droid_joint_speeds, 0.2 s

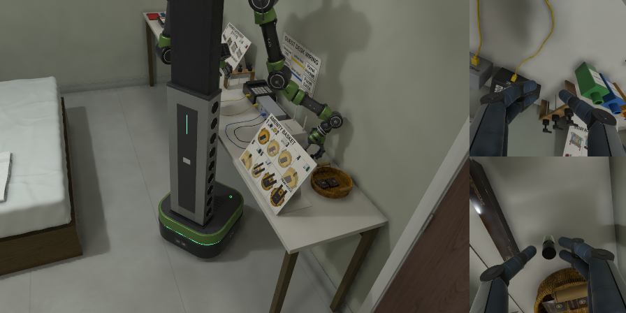R joints 81 14 56 -17 -106 -27, 110 -597 54, 1 0 -100, 59 -80 1, 34, tips 0 -27 146, 12 25 146, -12 25 147. L joints -31 -18 108 -44 -85 -58, 409 128 173, 41 -11 -91, 18 98 -4, 34, tips 0 26 145, 12 -25 146, -12 -25 147. Torso joints 843. Base. Camera -1458 -892 1208, 71 34 -62, 48 -87 8

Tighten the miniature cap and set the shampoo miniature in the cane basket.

[-0.17, -0.23, 0.32, -0.63, 0.48, -1.15, 0.73, 0.000, 0.000, 0.000, 0.000, 0.000, 0.000, 0.000, 0.000, 0.000, -0.01, 0.00, 0.00, 0.00, -0.01, 0.00, 0.73, 0.000, 0.000, 0.000, 0.000, 0.000, 0.000, 0.000, 0.000, 0.000, 0.000, 0.000, 0.000, 0.00]
